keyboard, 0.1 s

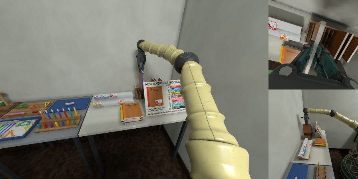R 69 281 934, 2 100 1, 98 -2 18, 11. Base. Head -29 28. Camera 606, 0 47 88, 100 0 0

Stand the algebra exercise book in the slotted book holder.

> f14 x10
